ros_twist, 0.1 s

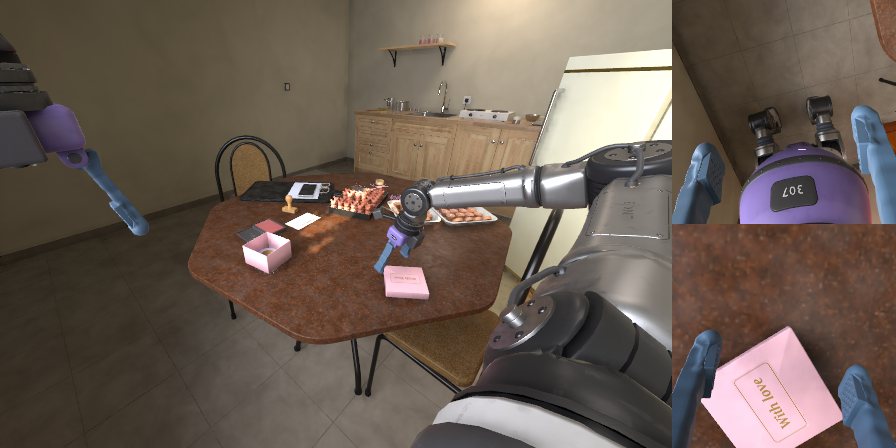R 390 -610 58, 25 -4 -97, -15 -99 0, 93. L 443 -51 352, 0 0 -100, 0 -100 0, 100. Camera 102 -67 492, 60 -65 -48, -74 -68 0

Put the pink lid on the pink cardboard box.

right_twist: {linear: {x: 0.000, y: 0.000, z: 0.000}, angular: {x: 0.00, y: 0.00, z: 0.00}}
right_gripper: {position: 0.090}
left_twist: {linear: {x: 0.000, y: 0.000, z: 0.000}, angular: {x: 0.00, y: 0.00, z: 0.00}}
left_gripper: {position: 0.100}
